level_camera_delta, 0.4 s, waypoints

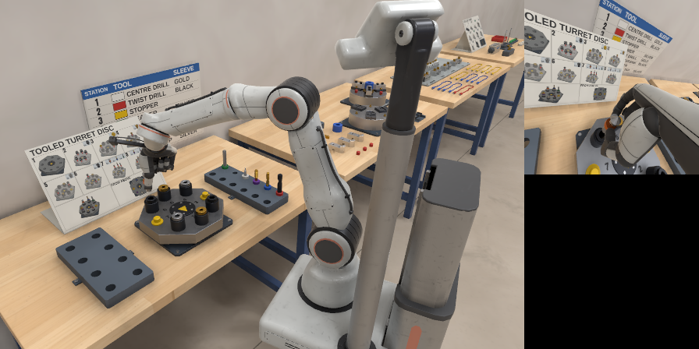R -365 690 1137, -16 99 -2, -14 0 99, 9, tips 25 47 153, 27 89 156, 9 64 89, -14 61 79, -31 60 72. Base. Camera 855, 0 50 87, 100 -1 0

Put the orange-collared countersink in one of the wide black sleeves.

R500504498500500501491t503517492i502482491m500500500r500500500l501500500 B500500500
